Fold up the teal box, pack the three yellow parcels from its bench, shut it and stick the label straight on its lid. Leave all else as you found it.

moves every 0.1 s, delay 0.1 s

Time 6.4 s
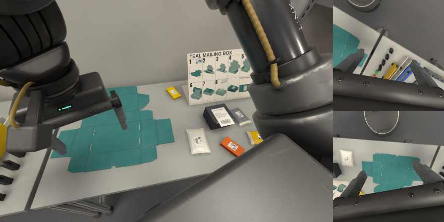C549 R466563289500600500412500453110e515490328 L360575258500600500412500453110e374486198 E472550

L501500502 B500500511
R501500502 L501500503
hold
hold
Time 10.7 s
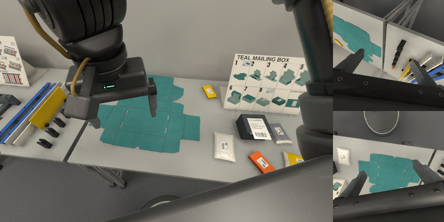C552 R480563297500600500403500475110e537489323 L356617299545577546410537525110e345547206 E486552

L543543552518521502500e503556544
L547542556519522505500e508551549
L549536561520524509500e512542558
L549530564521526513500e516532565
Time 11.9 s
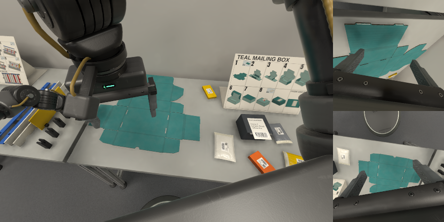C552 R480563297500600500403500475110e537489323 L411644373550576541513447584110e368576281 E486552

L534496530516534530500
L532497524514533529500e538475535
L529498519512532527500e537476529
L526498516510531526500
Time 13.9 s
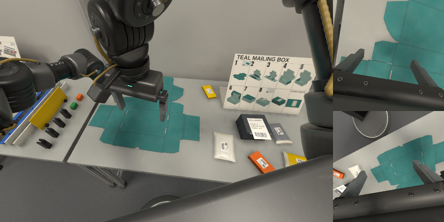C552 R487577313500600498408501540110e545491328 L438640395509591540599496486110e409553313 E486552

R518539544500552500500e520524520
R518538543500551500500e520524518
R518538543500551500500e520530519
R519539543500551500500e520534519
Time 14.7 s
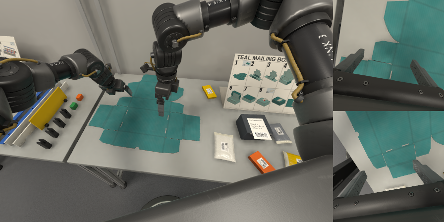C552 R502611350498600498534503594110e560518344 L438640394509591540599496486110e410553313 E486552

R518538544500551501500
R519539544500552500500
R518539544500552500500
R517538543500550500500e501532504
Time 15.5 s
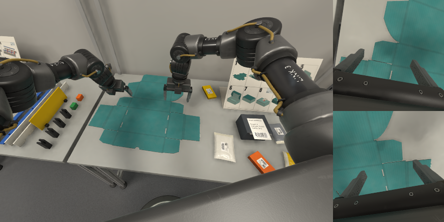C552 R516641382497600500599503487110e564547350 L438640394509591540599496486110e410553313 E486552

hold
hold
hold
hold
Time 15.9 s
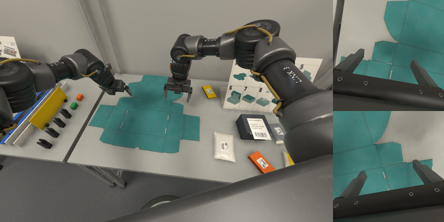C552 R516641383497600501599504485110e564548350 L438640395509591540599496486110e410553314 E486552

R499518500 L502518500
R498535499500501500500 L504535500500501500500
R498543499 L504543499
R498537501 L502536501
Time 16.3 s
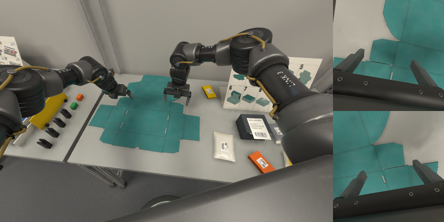C552 R515650383497600501599503485110e563553350 L439649395510591540599496485110e412558314 E486552

R499525500 L501525500
R499513499 L501513499
R499507499 L501507498
R500506499 L500506499
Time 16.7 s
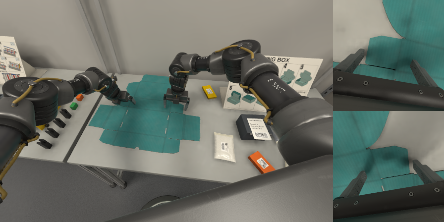C552 R515660383497600501599504485110e560561349 L439659394510591540599496485110e416567314 E486552

R500507500 L500507500
R500507500 L500507501
hold
hold
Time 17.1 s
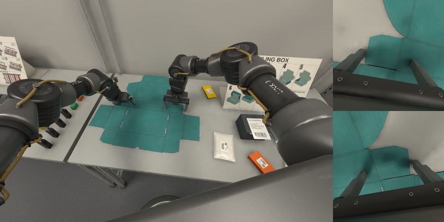C552 R515661384497600501599503485110e559562350 L439660395509591540599497485110e417568314 E486552

R498503501499500501500 L503503500
R495500501 L505500500
R493500502 L508500499
R493500501 L508500499
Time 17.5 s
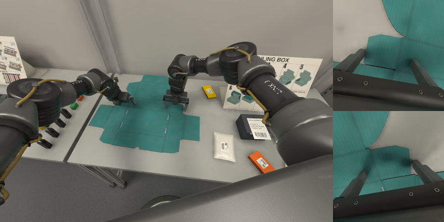C552 R514661383497600500599503485110e558562349 L440660394509591540599497485110e417568314 E486552

R495500501 L505500499
R495500500 L505500499
R495500497 L505500495
R495500493500499502500 L504500490500500498500
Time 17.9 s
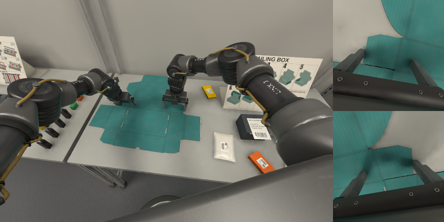C552 R514661383498600500599502485110e557562349 L441660394508591540599498485110e417568314 E486552

R495500487500498502500 L504500482499498498500
R494500482500497501500 L503500474499497498500
R494500480500495502500 L502500467500496499500
R493500480500493502500 L501500463500494498500
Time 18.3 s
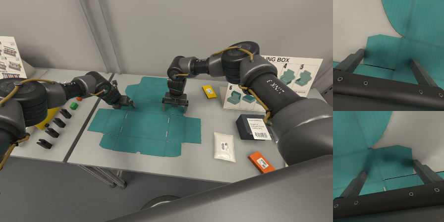C552 R513661378498600501599502489110e559562349 L440660386506591541599498489110e410566312 E486552

R492500483500491502500 L500500461499491498500
R490500488500489502500 L499500461499489498500e478497491
R488500493499487502500 L498500461499488498500e480498491
R486500497499487502500 L498500464499487498500e484500492
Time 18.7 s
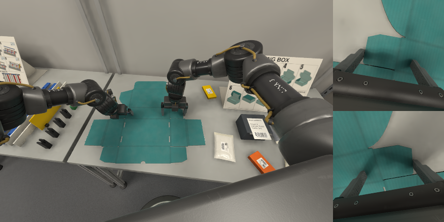C552 R512661372498600501600502503110e561561349 L438660370501591541600498503110e398564308 E486552

R485500501500487501500 L498500470500488498500e489501494
R486500503500488502500 L499500476500489498500
R488500503500491502500 L501500483500492498500
R491500502500494502500 L503500489499494498500
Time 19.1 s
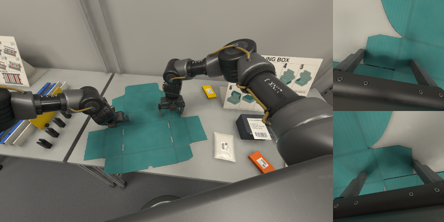C552 R508661373498600499598502520110e557560349 L436660358494591541598497520110e393564305 E486552

R493500501
L504500498
hold
hold
hold
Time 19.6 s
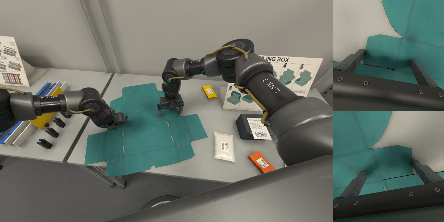C552 R507661373498600499597502523110e555560349 L435660356493591540597497524110e392565305 E486552

R495496499 L504496501
R496492498e501492502 L505492501
R495488498 L506488502
R494486497 L507486502501501499500
R492484498 L509484502
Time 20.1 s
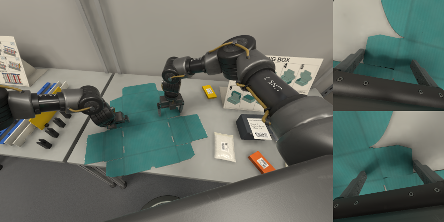C552 R507658373498600500597502523110e556557349 L436657356493591540597497524110e392563305 E486552

R491484498 L510484502
R489485497 L511484503
R488486497 L512486503
R487487497499500502500 L514487503
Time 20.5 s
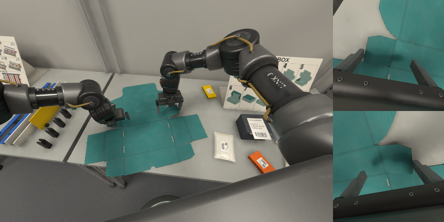C552 R505652373498600500597502523110e555553350 L438651357492591540597498524110e394559306 E486552

R487489497 L513489503
R489493497 L511494503
R495498498499500503500 L505498502499500495500
R509504502497500511500 L492504498495501486500
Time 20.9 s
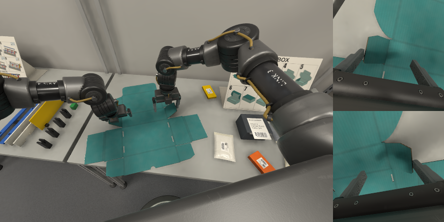C552 R502647372498600500597502523110e553550349 L441646357492591540597499523110e396556308 E486552

R523508505495500520490 L478509495491502477490
R526511506494500526500 L475512494489504470500
R521511505494500527485 L480512496489506469480
R515511503495500523500 L486512497488507473500
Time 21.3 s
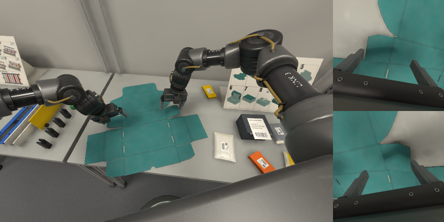C552 R508649373475597494594526523100e574555349 L435649355518594529594475523110e380560297 E486552

R508510502496500517500 L492511499488508479500
R496507500498500510500 L503507502492505487500
R486502497 L513502504
R485494496 L515495503
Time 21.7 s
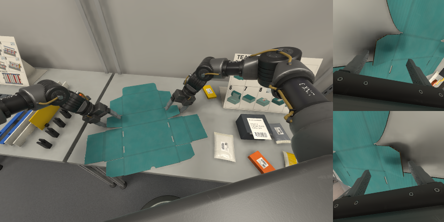C552 R511654374452587488584550520090e588564346 L432653355548587512584450520090e377566294 E486552

R490488496 L509489500
R492485497 L507485501
R492486498 L509485502
R490487498 L512487503e504489506
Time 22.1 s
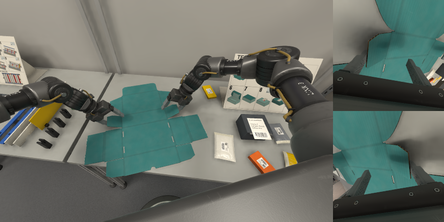C552 R506650373451587489584550520090e586563347 L436650356549587512584450520090e379565296 E486552

R489490498 L512490503e505491506
R492494498 L508493502
hold
hold
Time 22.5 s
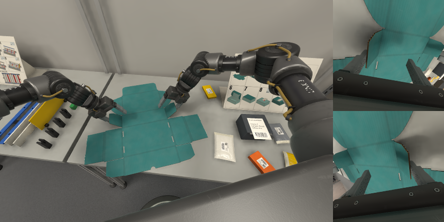C552 R503646372451587489584550520090e584561347 L441645357549587512584450520090e380562297 E486552

hold
R493495498 L507496501
R486491495500500500495 L514493502500500500495
R482491494e487493504 L518492503
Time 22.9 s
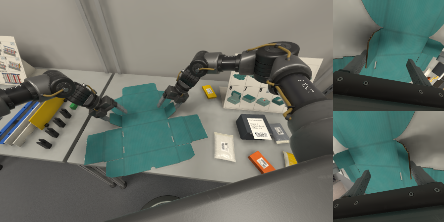C552 R501644371451587489584550520090e584560347 L442644357549587512584450520090e380562297 E486552

R483494495500500500480 L518494503500500500483
R482498495 L518497504
R482502496499500500487 L518502504500500500489
R482507496 L519507504
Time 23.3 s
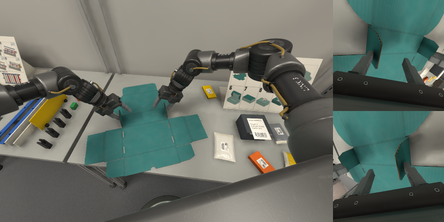C552 R493643369452587489584550520064e578559348 L450643359549587512584450520063e385561301 E486552

R482511495 L518512504
R482515495 L517515504
R483516496 L516516504
R487516497 L513516503
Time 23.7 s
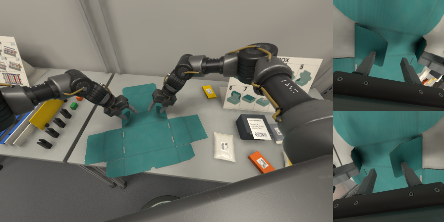C552 R486648367452587488584550520060e571562349 L457648361549587511584450520060e391564304 E486552

R492515498 L509515501
R496509499 L504509501
R500502500 L501502500
R507489501 L494489498
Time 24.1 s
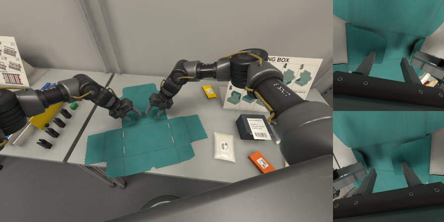C552 R483653367452587488584550520060e567566348 L460653361549587511584450520060e395568305 E486552

R515480503501500499500 L485479496500500501500
R524479506502500495500 L476479494499500506500
R530486507503500489500 L470486492497500511500
R534498508503500484500 L466499492496500515500
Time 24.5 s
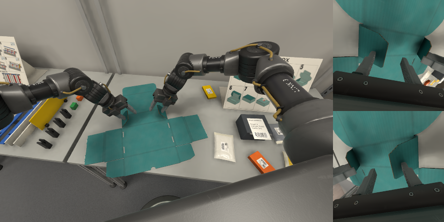C552 R490646369456589490587545521060e572561349 L453646360544589511587455521060e390563304 E486552

R531508507503500484500 L468509493496500516500
R519508505502500489500 L480508496497500511500
R508504502 L493503499
hold
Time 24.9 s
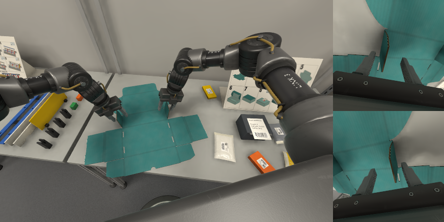C552 R500647371473596493593528522060e570555349 L443647357527596507593472523060e392558305 E486552

L500500499
hold
hold
R502499484498509499500 L505497485500496500510
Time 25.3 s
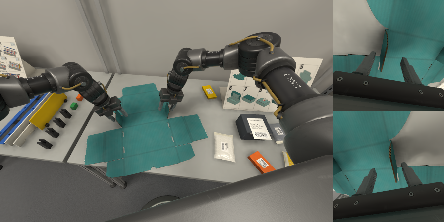C552 R501647371473596493593528522060e570555350 L442648357527596506593472523060e392558305 E486552

R502498468495519499460e515500499 L509495469500490500530
R493498462492531498460e507505499 L513494455501481500500
R481501466490539497460 L515494449502472499500e478507484
R470506473488544497500 L516499448501464499500e484509488
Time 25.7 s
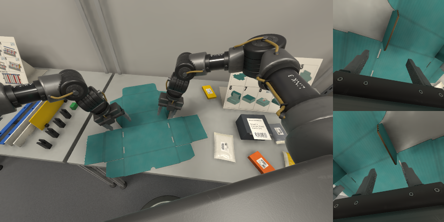C552 R499647359473596494596526488060e573556349 L446646344525596513587472541090e384559301 E486552

R464508480488544497500 L515502451501459498500e499511497
R466508486489540497500 L514503457501461499500e511509507
R470508487490536498460 L513503461501464499500e524505515
R474506488491532498467 L513502464501467499500e537494524
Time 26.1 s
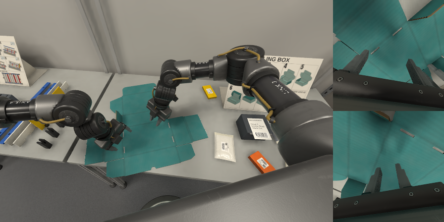C552 R485650351474597494572515432026e563564349 L453646324516595527552469580090e383562299 E486552

R476507488492531498500 L512502464500468500500e553480533
R478507490492530498500 L510503466500469500500e570472535
R481508491492529498500 L509504468500470500500e584468533
R485512493495520499500 L509511468501470500500e600476527
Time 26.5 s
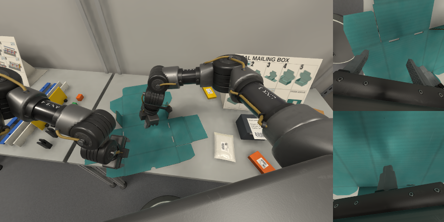C552 R475653346475597494535503406000e552570347 L458647309504594533511467594090e403556311 E486552

R489516495 L507520469501470501500e599497515
R494515498 L505527479500479501500e562517504
R498512498500500500500 L502530491500490501500
R498508500 L499521498
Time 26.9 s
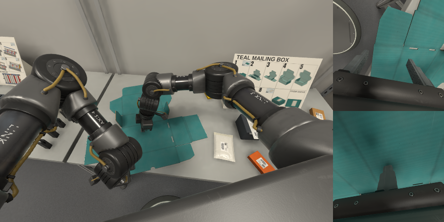C552 R471659345475597494523500403000e546575345 L460656299492594534479466592090e436555318 E486552

R498507500 L498509500
R500505500 L498503506
L498503513
L497496513501500500500
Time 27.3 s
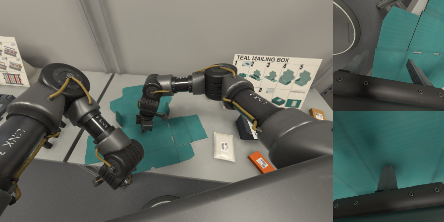C552 R471660345474596495523501403000e546576345 L460660301491594534478465591090e437560318 E486552

L497485508504500500500
L499478504506500501500
L500476505506500502500e533474501
L500478508506500502500e534471499
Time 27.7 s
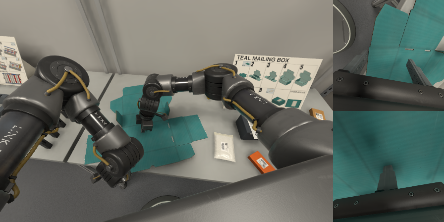C552 R471660345474597495523501403000e547576345 L459654303491592539479460589091e438555318 E486552

L498480512506500501500e527472498
L497482516506500501500
L496485518506500501500
L495487521505500501500
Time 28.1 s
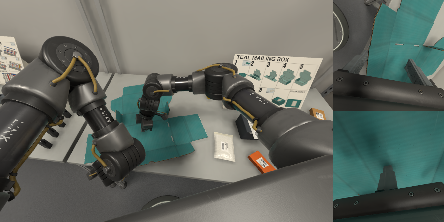C552 R471660346474597495523501403000e547576345 L458646307489589545480454586091e448544318 E486552

L495490521503499500493
L495491521502499500500
L495491521501500500489
L495492523501500500500
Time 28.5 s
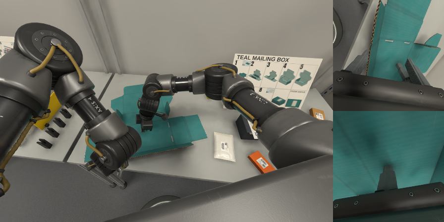C552 R471660345474597495523501403000e547576345 L457642314489587548480451585081e442539317 E486552

L494495525501500500494
L494501526
L493506526501499500494
L494511524
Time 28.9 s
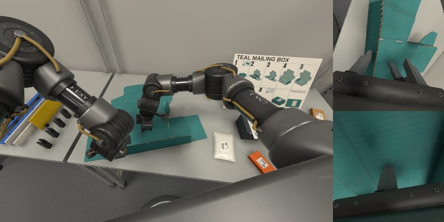C552 R471660345474597495523501403000e547576345 L454640323489587548480451585070e430536317 E486552

L495514522501500500500
L496517519e477524498
L496518516e479528499
L496513510e487518498
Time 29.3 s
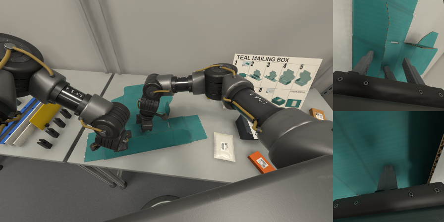C552 R471660345474596495523501403000e547576345 L453646331489587548480450584069e420543316 E486552

L497507504e497507500
L500497494
L503486482e522482503
L506484471495500499500e519478502
